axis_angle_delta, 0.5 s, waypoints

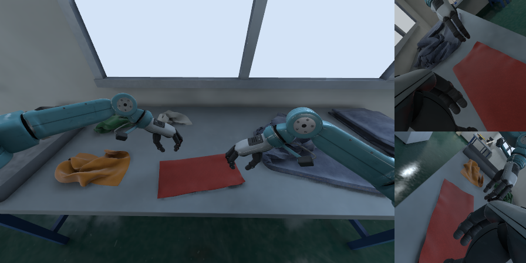R 470 -150 83, 1 4 -100, 17 98 4, 34, tips 15 23 124, 21 71 125, 4 71 125. L 552 111 83, 1 -4 -100, -14 99 -4, 35, tips 15 -22 125, 21 -71 125, 4 -72 126. Base. Head 0 40. Camera 198 0 468, 77 0 -64, 0 -100 0

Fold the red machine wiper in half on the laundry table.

right position: -1.3 7.4 -2.5; rotation: 0.04 0.01 1.00 10.9; gripper: 3.4; thumb: 0.0 0.0 0.0; index: 0.0 0.0 0.0; middle: 0.0 0.0 0.0
left position: 0.0 -6.0 -2.6; rotation: 0.02 0.55 0.83 0.7; gripper: 3.5; thumb: 0.0 0.0 0.0; index: 0.0 0.0 0.0; middle: 0.0 0.0 -0.1
base: 0.0 0.0 0.0
